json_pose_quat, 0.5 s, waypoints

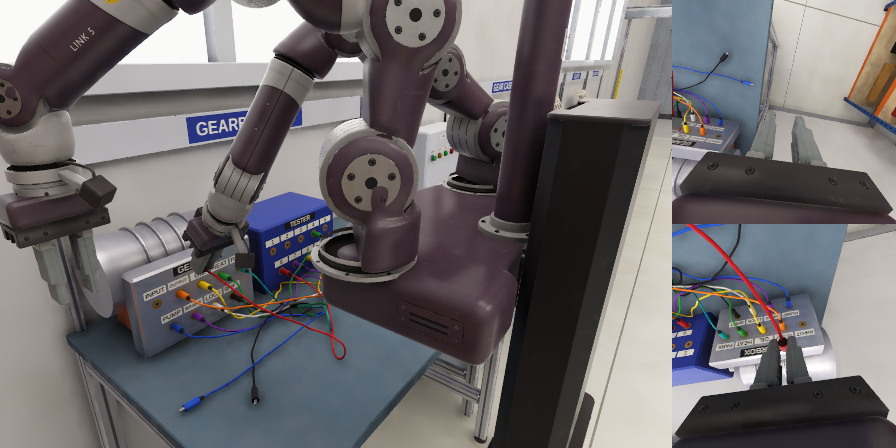R 424 185 1084, 59 0 -81, 1 100 0, 12. L 329 422 1176, 0 0 -100, -1 100 0, 25. Base. Camera -201 578 1431, 58 -73 -36, -79 -62 0
{"right": {"position": [0.424, 0.185, 1.084], "rotation": [0.310, 0.004, 0.951, 0.000], "gripper": 0.012}, "left": {"position": [0.329, 0.422, 1.176], "rotation": [0.002, 0.005, -1.000, 0.000], "gripper": 0.025}, "base": [0.000, 0.000, 0.000]}

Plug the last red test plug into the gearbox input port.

{"right": {"position": [0.463, 0.229, 1.040], "rotation": [0.359, 0.002, 0.933, 0.001], "gripper": 0.000}, "left": {"position": [0.329, 0.423, 1.176]}}
